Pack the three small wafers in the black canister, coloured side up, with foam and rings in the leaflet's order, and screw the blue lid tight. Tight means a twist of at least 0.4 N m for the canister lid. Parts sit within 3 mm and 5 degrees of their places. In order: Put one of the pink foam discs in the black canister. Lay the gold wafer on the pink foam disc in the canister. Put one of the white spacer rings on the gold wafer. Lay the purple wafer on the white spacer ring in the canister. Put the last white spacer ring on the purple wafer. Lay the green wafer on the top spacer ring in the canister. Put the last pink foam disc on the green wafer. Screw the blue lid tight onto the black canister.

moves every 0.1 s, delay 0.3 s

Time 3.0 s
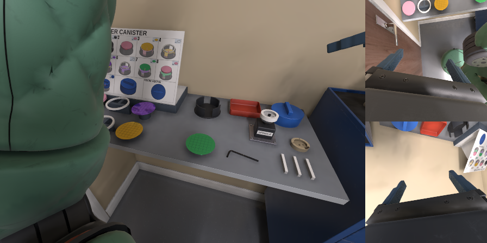C539 R606523357477552582404503471110e683574241 L400518280510586549581522446110e496431311 E533538

R498470500e499476503 L498472500e509483504
R498472500e499478502 L498473500e508483505
R498475500e499480501 L498476500e507482505
R498477500e499481500 L498478500e506482505
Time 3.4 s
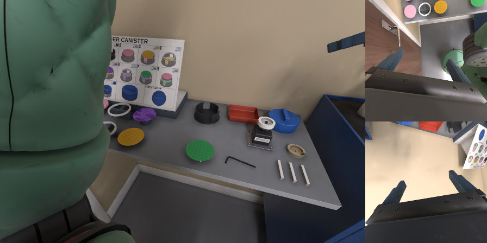C538 R606522357477552582404503471110e683573241 L400517280510586549581522446110e496431311 E533538

R498476499e500480500 L498477499e506482505
R498477499e500481500 L498479499e506482505
R498477499e499481500 L498479499e506482505
R498476500e499481501 L498478500e507483505
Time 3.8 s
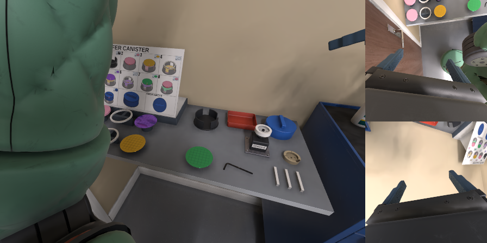C538 R606521357477552582404503471110e682573241 L400516280510586549581522446110e497432310 E533538

R499476500e499480501 L499477500e507483505
R499476500e500480500 L499477500e507482505
R498477499e500480500 L498478499e506481505
R498476499e499480501 L498477499e506482505
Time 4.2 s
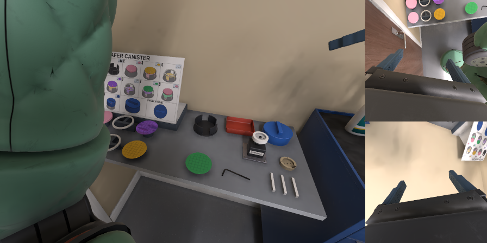C538 R606521357477552582404503471110e682573241 L400516280510586549581522446110e497432310 E533538

R498476500e499480501 L498478499e506482506
R498476500e499480501 L498477500e507483506
R498476500e500480500 L498477500e507482505
R498476499e500480500 L498477500e507482505
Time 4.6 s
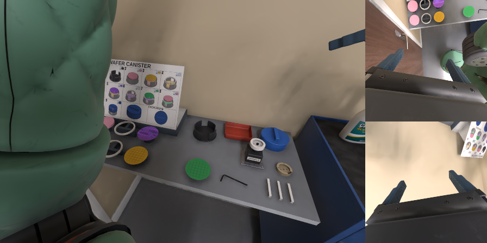C538 R606521356477552582404503471110e682572241 L400516280510586549581522446110e496431310 E533538

R498477499e499480500 L498478499e506482505
R498476499e499480501 L498477499e507482506
R498475500e499480501 L498476499e507482506
R498475500e499479501 L498476500e507482506
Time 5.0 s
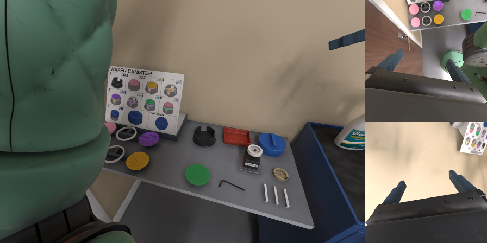C538 R606521356477552582404503471110e682572241 L400516280510586549581522446110e496431310 E533538

R498475500e499479501 L498477500e507482506
R498476499e499480500 L498478500e507482505
R498475499e499480501 L498477499e507482505
R498476499e499480500 L498477499e507482506
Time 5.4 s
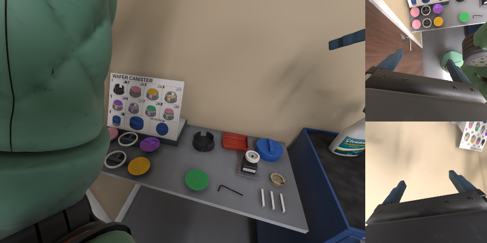C538 R606521356477552582404503471110e682572241 L399516280510586549581522446110e496431310 E533538

R498477500e499481500 L498478499e507483506
R498477500e499481500 L498478500e507483506
R498476500e499480501 L498477500e507482506
R498476499e499480500 L498478500e507482506
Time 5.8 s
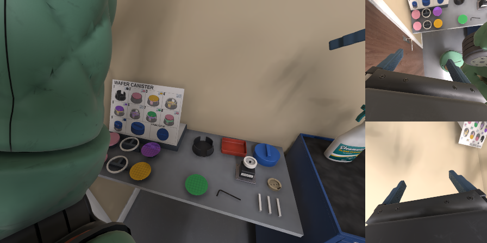C538 R606522356477552582404503471110e682573241 L399516279510586549581522446110e496431310 E533538

R498476499e500479500 L498477499e507482505
R498477499e500480500 L498478499e507482506
R498480500e499483500 L498481499e506482506
R498484500e499487499 L498485500e505485506
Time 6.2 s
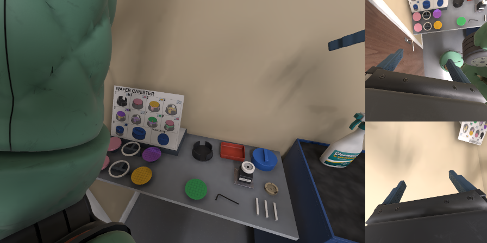C538 R606522356477552582404503471110e682572241 L399516280510586549581522446110e496431310 E533538

R498488500e499490500 L497489500e506491506
R498492499e500496500 L497493500e507498506
hold
hold
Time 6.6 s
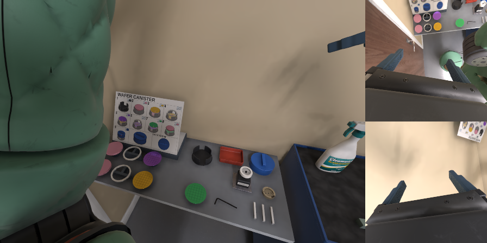C538 R606523356477552582404503471110e682574240 L399518279510586549581522446110e495432310 E533538

hold
L498499499
hold
R497498500 B500500501
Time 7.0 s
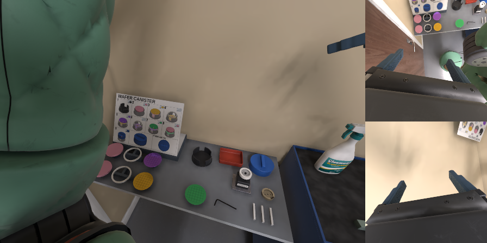C538 R606523356477552582404503471110e682575240 L399518279510586549581522446110e495432310 E533538

B498502508
B496507520
B493512535
B489516548
B486519560
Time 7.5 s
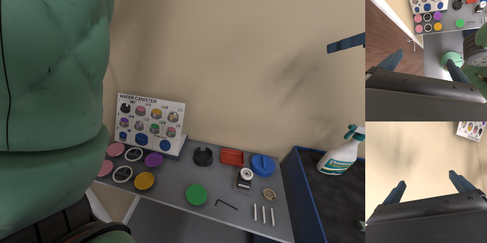C538 R605523356476552582404503471110e681575241 L399517280509586549581522446110e493432311 E533538

B484522570
B484523574
B483524576
B483524575
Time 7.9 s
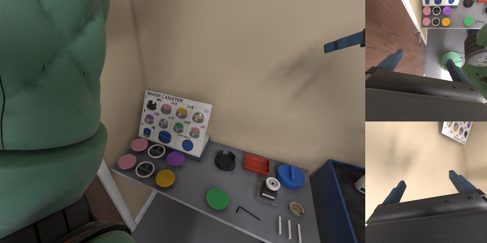C539 R604523356477552582404503471110e681574241 L398518279510586549581521446110e493431309 E533538

R502499498 B484523571
B486520564
B488517554
B492512539
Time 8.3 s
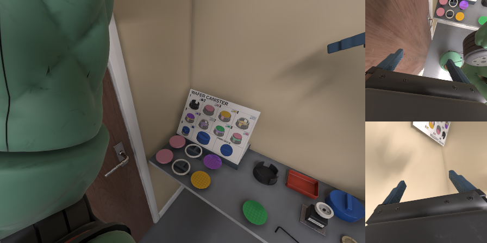C539 R606523356477552582404503471110e683575240 L399518279510586549581522446110e496432309 E533538

B495508524
hold
hold
hold
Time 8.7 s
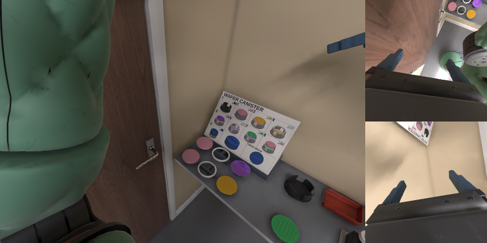C539 R606523356477552582404503471110e684575239 L400518279510586549581521446110e497432309 E533538

hold
hold
hold
hold
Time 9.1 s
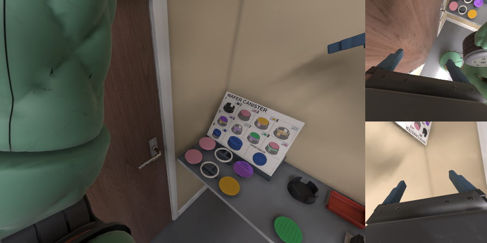C538 R606523356477552582404503471110e681575240 L399517280509586549581522446110e495432310 E533538

hold
hold
hold
hold
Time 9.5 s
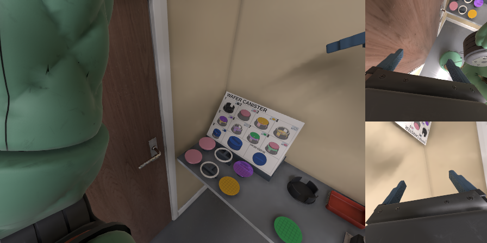C539 R606523356477552582404503471110e683575240 L399518279510586549581522446110e496432310 E533538

E488505
E461515
E427528
E400539
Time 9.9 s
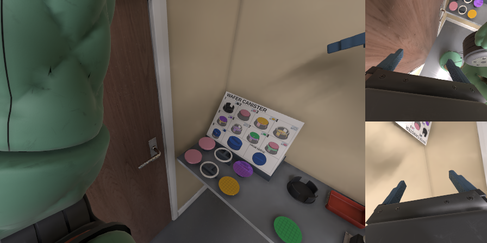C539 R605523357476552582405503470110e682575241 L399518279509586549582522447110e494432310 E532538

L498500499 E389544
E399540
E429528
hold
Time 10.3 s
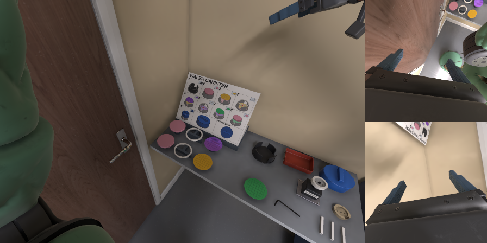C546 R556520386450552569420503440110e668572303 L389515242492586550595522477110e468429304 E513546

hold
hold
hold
hold
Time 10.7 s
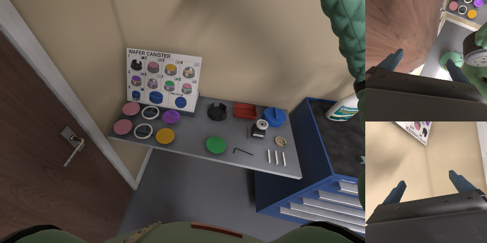C552 R517519395435552555437503422110e646570342 L389513216480586546598522501110e452428295 E499551

hold
R495506498499496499500
R489515497499492498500
R483524497498487496500
R480529496497484496500
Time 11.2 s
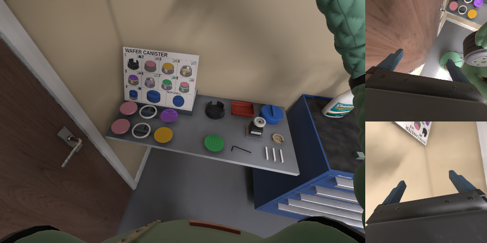C552 R516519395434552554438503422110e645571342 L389513215480586546598522501110e451428294 E498552

R478533494497481497500
R478534493498480497500
R478534492499480498500
R479533491500481499500
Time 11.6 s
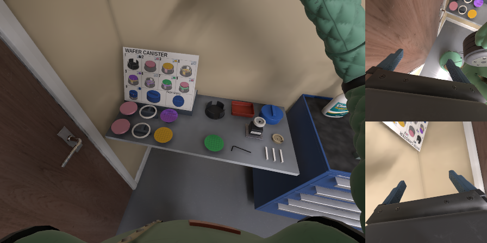C552 R510530394428557539454503411110e641578343 L389513215480586546598522501110e451428295 E498552

R479533491501481501500
R479533491501480501500
R478533492502481502500
R479532492504481503500
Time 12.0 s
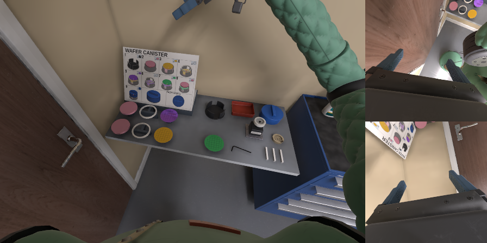C552 R502544392421559517481503402110e636588343 L390513215480586546598522501110e452427294 E498552

R479533492506482504500
R479532492507482504500
R478532492508483504500
R478531492509483504500
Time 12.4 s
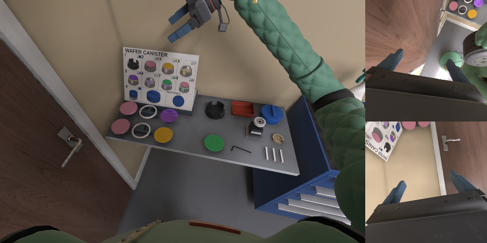C552 R493558389417556497508507401110e629600343 L390513215480586546598522501110e452427294 E498552

R479530492511485504500
R480531492512485504500
R480530492512486504500
R479530492513486503500
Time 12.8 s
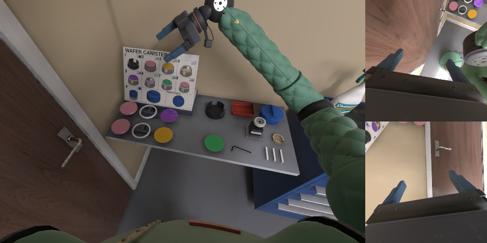C552 R485572386417552483532520407110e622611342 L390513215480586546598522501110e452427294 E498552

R479530492514486502500
R479529492514487502500
R479529493515487501500
R478529493515488500500
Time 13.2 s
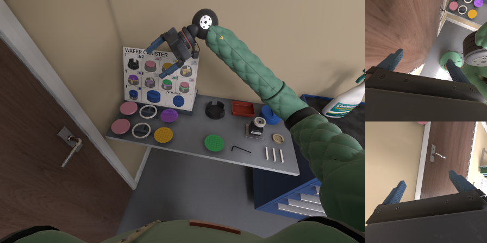C552 R476585384418552475548538421110e615618341 L390513215480586546598522501110e452427294 E498552

R479528494515488500500
R478529494516488499500
R478529495516489498500
R478529496516489497500
